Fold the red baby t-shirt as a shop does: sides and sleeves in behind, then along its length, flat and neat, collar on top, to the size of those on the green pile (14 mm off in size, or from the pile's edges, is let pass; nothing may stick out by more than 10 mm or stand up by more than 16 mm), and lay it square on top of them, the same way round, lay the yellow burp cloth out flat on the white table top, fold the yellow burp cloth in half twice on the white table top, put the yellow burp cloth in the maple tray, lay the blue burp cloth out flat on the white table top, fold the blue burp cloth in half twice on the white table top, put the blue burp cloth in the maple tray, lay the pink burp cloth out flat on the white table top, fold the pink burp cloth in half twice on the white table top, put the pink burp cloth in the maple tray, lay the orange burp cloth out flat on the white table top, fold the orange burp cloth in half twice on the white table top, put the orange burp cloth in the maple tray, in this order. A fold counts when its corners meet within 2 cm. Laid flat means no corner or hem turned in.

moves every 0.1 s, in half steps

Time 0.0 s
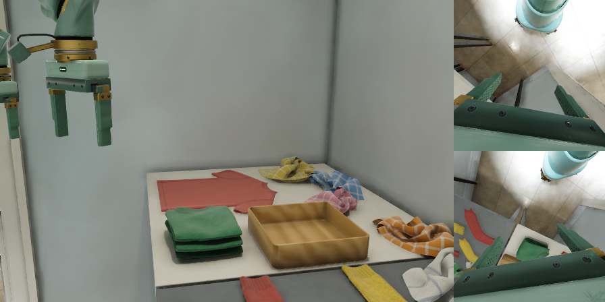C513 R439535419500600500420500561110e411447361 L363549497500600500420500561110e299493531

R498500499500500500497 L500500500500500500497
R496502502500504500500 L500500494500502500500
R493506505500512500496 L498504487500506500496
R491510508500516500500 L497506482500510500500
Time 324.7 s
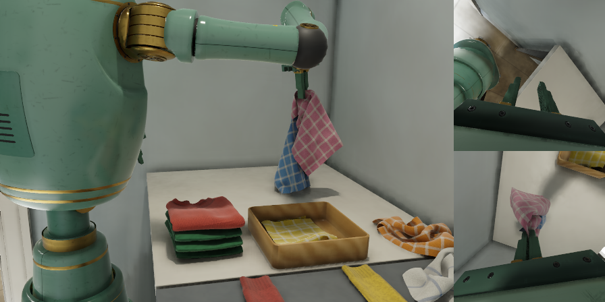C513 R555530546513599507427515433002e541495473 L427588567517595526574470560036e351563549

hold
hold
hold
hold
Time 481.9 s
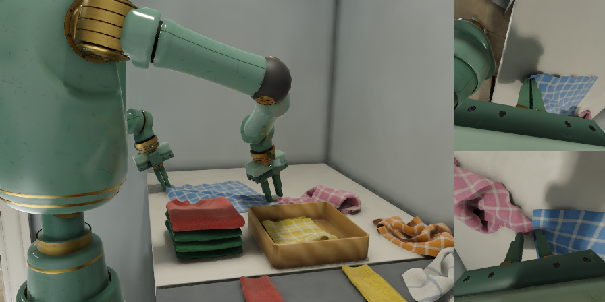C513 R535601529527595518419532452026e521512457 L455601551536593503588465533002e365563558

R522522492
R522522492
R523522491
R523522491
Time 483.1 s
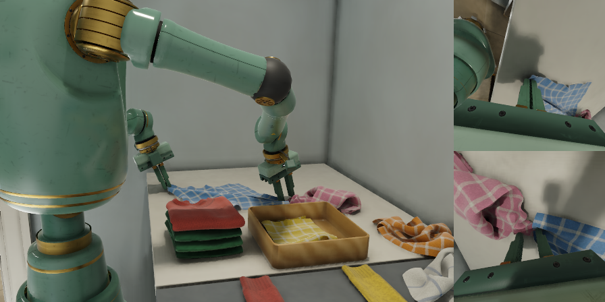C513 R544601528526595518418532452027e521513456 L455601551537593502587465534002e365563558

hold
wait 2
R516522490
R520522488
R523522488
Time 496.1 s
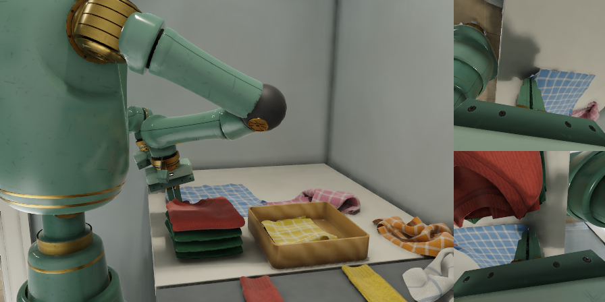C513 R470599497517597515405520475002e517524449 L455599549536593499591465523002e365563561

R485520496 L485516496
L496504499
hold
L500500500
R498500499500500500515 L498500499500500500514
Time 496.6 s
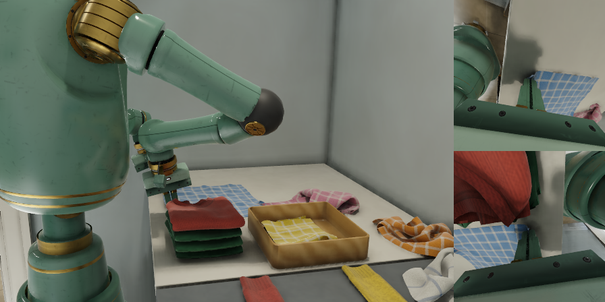C513 R468601496516598515405520475002e516527449 L453601549536593499591466524005e363562561

R497498497500500500507 L496498499503500503506
R494498498500500500506 L493496499505498504500
R492496501 L491496498506498505511
R489496501500500500516 L488498498508498506523
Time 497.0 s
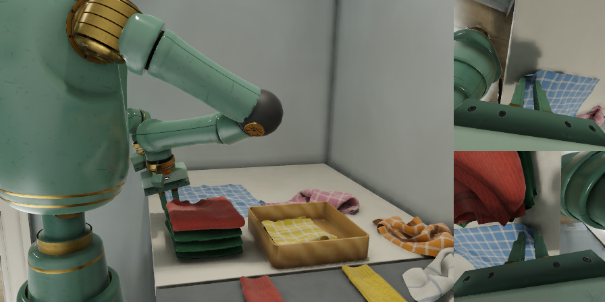C513 R466601496516598515405520475029e516527450 L452601549533595503592468523029e364563560

R487496500 L487498497508498506500
R487496497 L487498497508496506500
R490498497 L487498497508496506500
R494500498 L485498496508498506500
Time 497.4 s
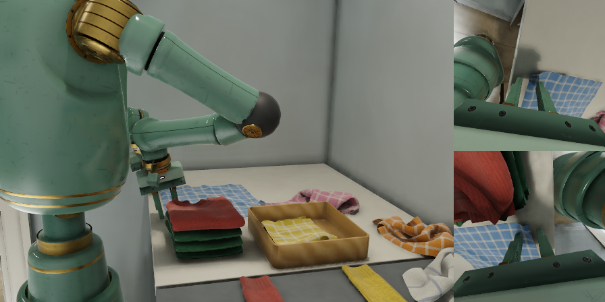C513 R464600496516598515405520475030e515528451 L449600548528596509593471524029e364564557

R496500499
L498498499
hold
hold
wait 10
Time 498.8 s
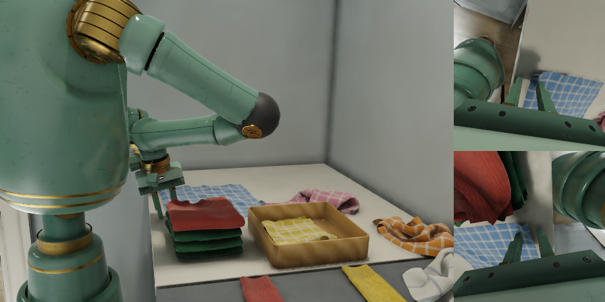C513 R464600496516598515405520475030e515529451 L448600548527596510593471524029e364564555

R500494500497502503506 L498492499503500503507
R500488500495502506500e509482505 L498484499503498505500
R500484500495500509495e512476505 L501480498504498508494e520508467
R500482500492500512500e512478502 L503478497505498510500
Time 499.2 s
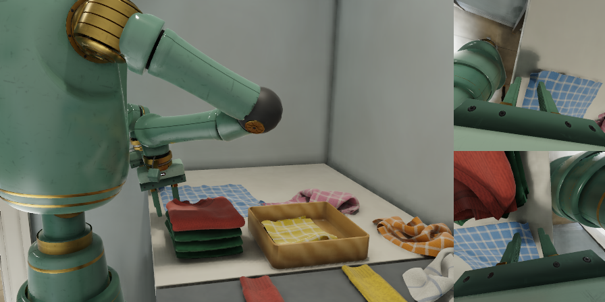C513 R464599496513598512404516476036e516525452 L448598548524596512593474524034e367565551

R500478500491502511500e513476500 L507478498504498511500
R503474503491502511505e513474500 L511480499501498511506
R503476503494500510500 L512482502501500508500
R504480501495500509500 L512486502499500507500
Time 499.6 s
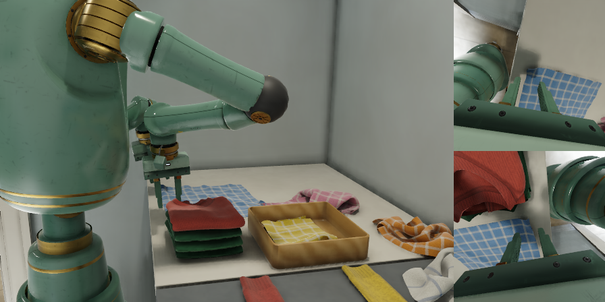C513 R464593496504600506403505476036e519520452 L450593547516598514595481524036e374567543

R504488501 L507492501
L501496498502500501500
hold
hold
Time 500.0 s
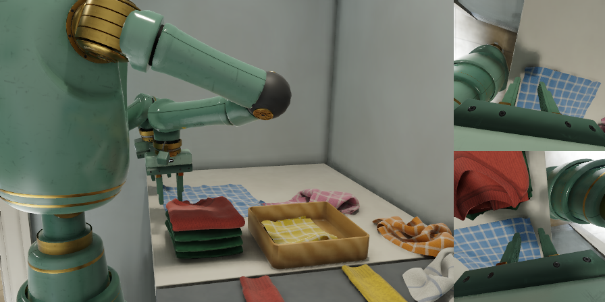C513 R465592496502600505403503476036e520519451 L451592548514598514596483524036e377567540

L500500500
hold
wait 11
L500502500
R500508500 L500510500499500504500
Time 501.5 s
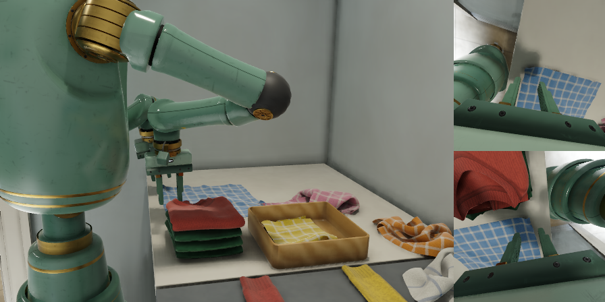C513 R465592496502600505403503476036e520519451 L451592548514598514596483524036e377567540

R500518500 L500518500496500507500
R501526498499500502500 L502524501495498509500
R501528498 L500528503497498510500
R503530500 L500530503497500510500
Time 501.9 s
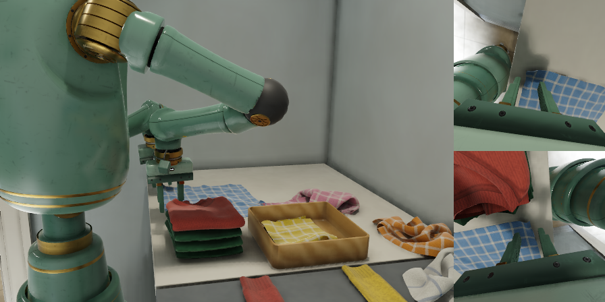C513 R465598496501600504403502476036e518522450 L451598548506599511596492525036e379567540

R503530500502500501500 L502528501497500510500
R501526498500500503500 L500526500498498509500
R501522498 L499520502498500509500
R500514500 L499512502
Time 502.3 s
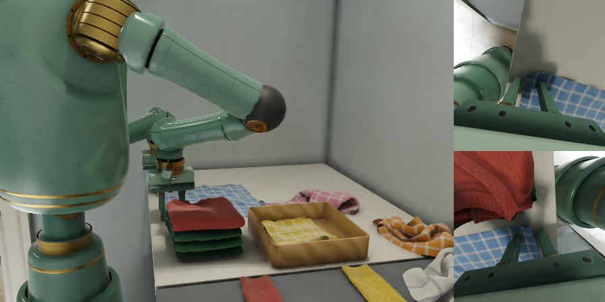C513 R466603496500600504403501476036e517525449 L451603548499600509597499525036e382567541

L499508502
hold
R500504500 L499504502
hold
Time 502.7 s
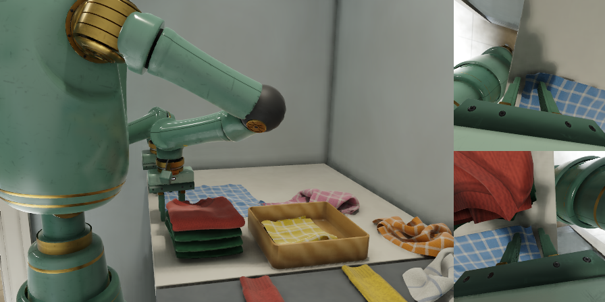C513 R466603496501600504403502476036e517525449 L451603548500600509597498525036e382567541

R500502500 L500502500
hold
hold
hold
R500502500500502500496 L500502500500498500495
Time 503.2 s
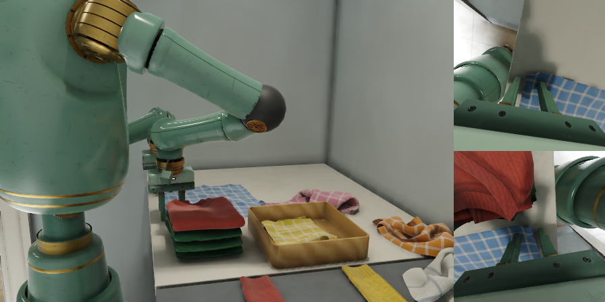C513 R466603496501600504403502476036e517525449 L451603548499600509597498526036e382567541

R502502501 L502504501
R502502501502500501495 L503502503500500500493
R504502501 L503502503
R504502501499500502495 L504502501500500500495
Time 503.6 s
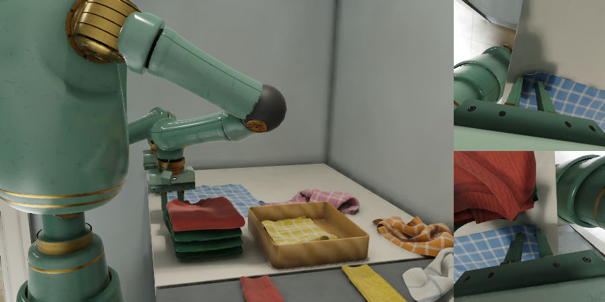C513 R466603496500600505403502476022e517525448 L452603548500600509597498526022e382567541

R507502501 L506502502
R507504501500500500496 L504504501502500501496
R507502501 L504502501
R506502502500500500496 L504502501499500502495
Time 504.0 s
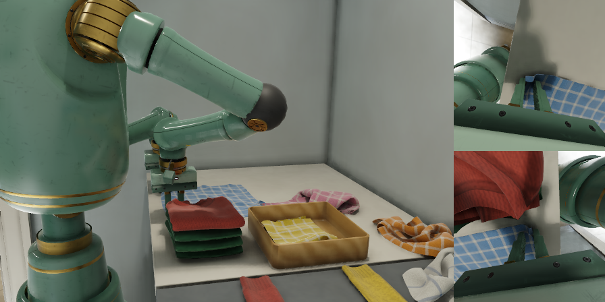C513 R467603496500600504403501476014e518524448 L453603549499600509597498526013e384566541

R506504502 L506504502
R504502501500500500496 L503504503500500500497
R507502501 L503502503
R507502501500500500497 L505502504500500500497
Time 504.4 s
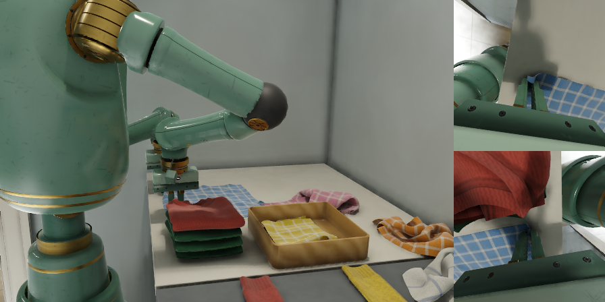C513 R469603497500600504403501476003e518524448 L454603549499600509597499526003e385566541

R507502501 L506502502
L504502501502500501495
R504504501
R503502500
R503502500
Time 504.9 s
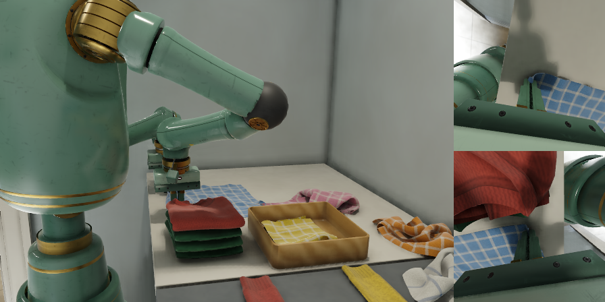C513 R469603497500600504403501476003e518523447 L455603549499600509597499526002e386566541

L500504503
hold
L499502502
hold
hold
L499504502
hold
hold
L499502502
hold
hold
L499504502
hold
hold
L499502502
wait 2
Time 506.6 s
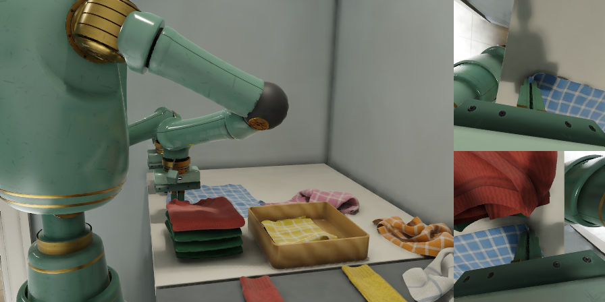C513 R469603497500600504403501476003e518523447 L455603549499600509597499526002e386566541

L499504502
hold
hold
L499502502
hold
hold
L499504502
hold
hold
L499502502
hold
hold
L499504502
hold
hold
L499502502
hold
hold
L499504502
hold
hold
L499502502
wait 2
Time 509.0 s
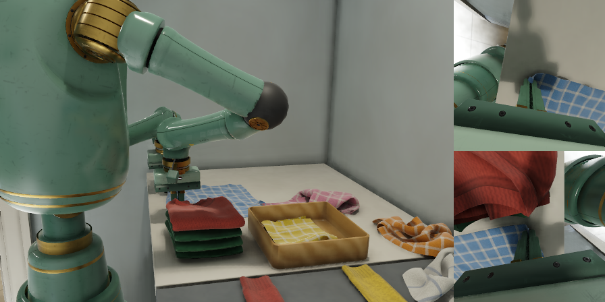C513 R469603497500600504403501476003e518523447 L455603549499600509597499526002e386566541

L499504502
hold
hold
L499502502
hold
hold
L499504502
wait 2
L500504500500500500500e496500523
Le496496557
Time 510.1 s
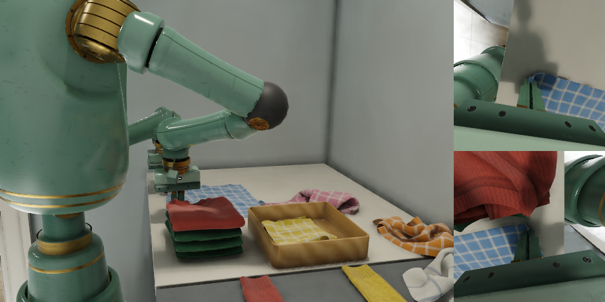C513 R469603497500600504403501476003e518523447 L455603549499600509597498526002e386566543

Le500490581
Le503482589
Le509474591
Le515468591
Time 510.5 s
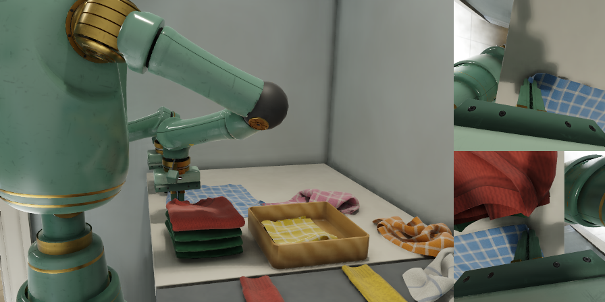C513 R469603497500600504403501476003e518523447 L455603549499600510597498526002e387562561

Le520462588
Le524458583
R503500500 L499500502e526456572
R504488501 L503488503e523464551
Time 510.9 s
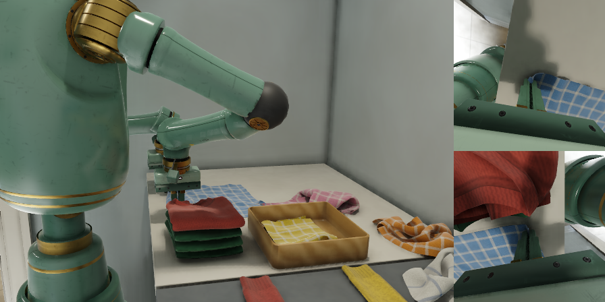C513 R470603497500600504403501476003e518523447 L455603549499600509597498526002e392554578

R507474504 L506474502498500499500e516476527
R510462503 L509464502
R514458502499500502500 L512462502
R519460506 L518460507500500497500
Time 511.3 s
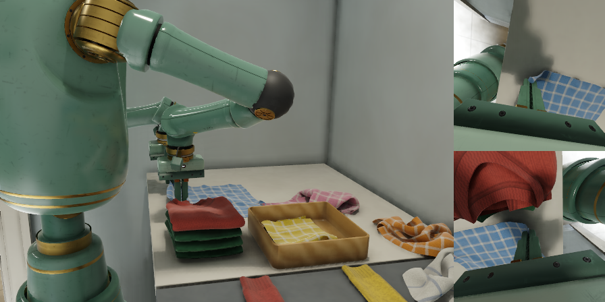C513 R472594497500600504403501476003e521518447 L457595549500600509597498526002e396550583

R522464508 L522460511
R500500506 L500502506
hold
hold
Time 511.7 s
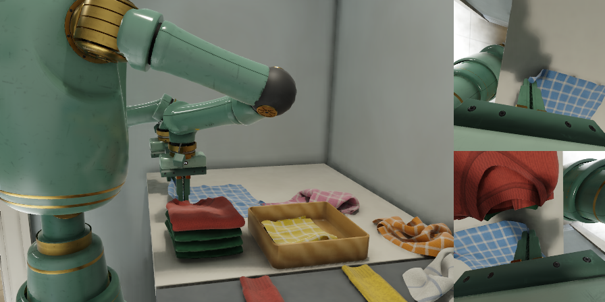C513 R473593497500600504403500476003e521516446 L458594549501600509597497526002e397549583

R500500506 L500502506499500502500
hold
L500502506
Le495506493
